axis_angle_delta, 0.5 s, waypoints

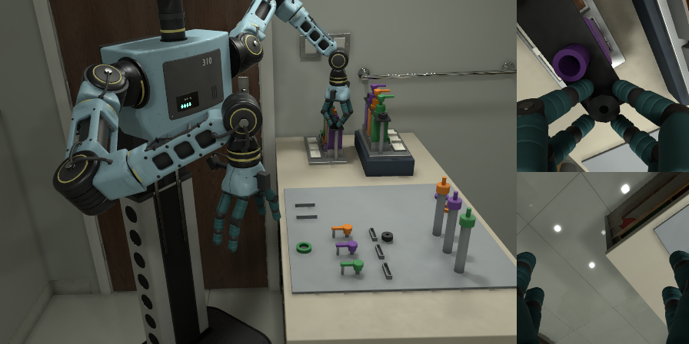R 471 -231 247, 0 0 -100, 0 100 0, 112, tips 19 -66 131, 19 66 131, -19 66 131, -19 -66 131. L 186 591 161, 0 0 -100, 99 11 0, 15, tips 18 16 131, 19 -16 131, -19 -15 131, -19 15 131. Base. Camera 983 -803 720, -58 69 -43, 78 63 -4

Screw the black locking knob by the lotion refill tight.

right position: 0.0 0.0 0.0; rotation: 1.00 0.01 0.09 0.1
left position: 0.0 0.0 0.0; gripper: 0.0; thumb: 0.0 -0.8 0.0; index: 0.0 0.9 0.0; middle: 0.0 0.8 0.0; ring: 0.0 -0.5 0.0
base: 0.0 0.0 0.0
